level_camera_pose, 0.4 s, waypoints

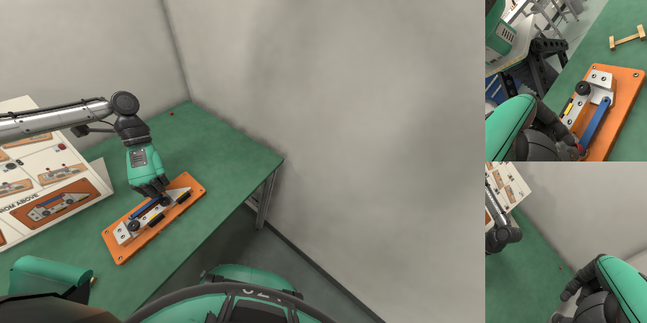R -43 26 384, 0 100 0, -91 0 42, 8, tips 15 31 125, 15 63 125, 6 43 74, -10 40 66, -21 39 59. L -248 392 215, 0 100 0, -30 0 95, 0, tips 15 -37 124, 16 -54 125, 6 -43 74, -10 -40 66, -21 -39 59. Base. Camera 452, -2 78 62, 100 2 0
R489506346500600500409500542008t500500500i500500500m500500500r500500500l500500500 L438598304500600500470500595000t500500500i500500500m500500500r500500500l500500500 B500500500

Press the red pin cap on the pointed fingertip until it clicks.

R489507346500600500409500542006r500500499l501500499 L438600304499600501470499595000t501484494i503515494m500500496r500500496l501499497
